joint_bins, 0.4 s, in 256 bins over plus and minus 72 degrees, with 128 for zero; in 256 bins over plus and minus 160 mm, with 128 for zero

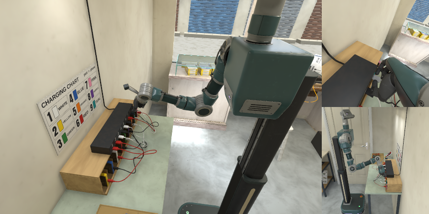R joints 10 15 -9 102 -19 -92 99, 538 -279 133, 38 9 -92, 8 -99 -7, 7, tips 16 31 106, 18 62 108, 7 45 63, -10 43 56, -22 42 51. Torso joints 909. Base. Camera 286 589 731, 8 -84 -54, -99 -12 3

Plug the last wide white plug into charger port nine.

119 125 129 134 120 132 140 22 129 128 128 128 130 128 128 126 134 128 126 131 128 126 132 128 128 128 128
